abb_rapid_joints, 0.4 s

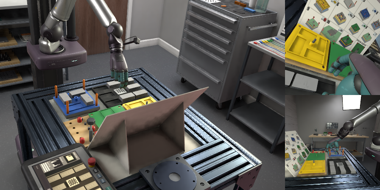R joints -50 27 -35 100 -14 28 48, 574 155 953, 0 -1 -100, 97 -25 1, 44, tips 15 17 124, 23 77 126, 6 77 125, -10 40 66, -21 39 59. Torso joints 615. Base. Camera 1597 -443 1643, -69 49 -53, 53 84 9
MoveAbsJ [-50.0,27.2,-34.8,99.5,-14.3,27.6,47.9], vmax, fine, tool0;
g_MoveTo 44.4;
Set_thumb [15.3,17.2,124.2];
Set_index [23.5,76.5,125.5];
Set_middle [6.2,76.5,125.0];
Set_ring [-9.8,40.3,66.1];
Set_little [-21.1,39.2,59.2];
Set_torso [615.0];
Set_base [0.0,0.0,0.0];

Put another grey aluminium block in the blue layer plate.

MoveAbsJ [-40.9,27.3,-22.8,98.7,-10.5,22.1,32.6], vmax, fine, tool0;
g_MoveTo 44.0;
Set_thumb [15.0,16.9,124.1];
Set_index [23.5,77.2,125.3];
Set_middle [6.3,76.5,125.0];
Set_ring [-9.9,40.4,65.6];
Set_little [-20.8,39.0,59.2];
Set_base [0.0,0.1,0.0];
